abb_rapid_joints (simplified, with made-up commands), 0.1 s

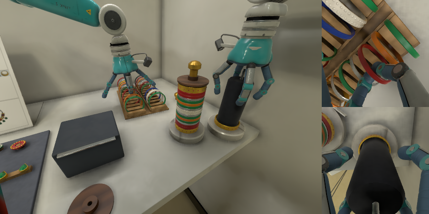R joints 91 4 -75 49 87 -86 135, 510 56 925, 1 0 -100, 28 -96 1, 78, tips 0 -45 123, 46 0 123, 0 46 123, -45 0 123. L joints 61 79 -74 107 -95 67 -80, 437 379 874, 8 -5 -100, -54 -84 0, 0, tips 0 4 122, 90 0 114, 0 -4 121, -91 0 113. Torso joints 449. Base. Head 34 31. Camera 151 51 1064, 70 48 -52, 56 -83 0
T_ROB_R: MoveAbsJ [90.7,4.5,-75.0,48.8,87.1,-85.7,135.0], v10, fine, tool0;
T_ROB_R: g_MoveTo 77.6;
T_ROB_R: Set_thumb [0.0,-45.4,122.7];
T_ROB_R: Set_index [45.7,0.0,123.1];
T_ROB_R: Set_middle [0.0,45.6,123.5];
T_ROB_R: Set_ring [-45.4,0.0,123.0];
T_ROB_L: MoveAbsJ [61.4,78.9,-74.2,107.2,-94.5,66.7,-80.1], v10, fine, tool0;
T_ROB_L: g_MoveTo 0.0;
T_ROB_L: Set_thumb [0.0,3.8,122.2];
T_ROB_L: Set_index [90.2,0.0,113.6];
T_ROB_L: Set_middle [0.0,-4.3,121.5];
T_ROB_L: Set_ring [-90.6,0.0,113.0];
Set_torso [449.1];
Set_base [0.0,0.0,0.0];
Set_head [34.3,31.5];

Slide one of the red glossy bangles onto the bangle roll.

T_ROB_R: MoveAbsJ [91.4,4.7,-74.5,48.8,87.4,-86.5,134.9], v30, fine, tool0;
T_ROB_R: g_MoveTo 78.2;
T_ROB_R: Set_thumb [0.0,-45.3,122.7];
T_ROB_R: Set_index [46.2,0.0,123.2];
T_ROB_R: Set_middle [0.0,46.0,123.5];
T_ROB_R: Set_ring [-45.6,0.0,123.1];
T_ROB_L: Set_thumb [0.0,-0.6,120.0];
T_ROB_L: Set_index [85.2,0.0,116.7];
T_ROB_L: Set_middle [0.0,1.7,118.4];
T_ROB_L: Set_ring [-84.6,0.0,117.0];
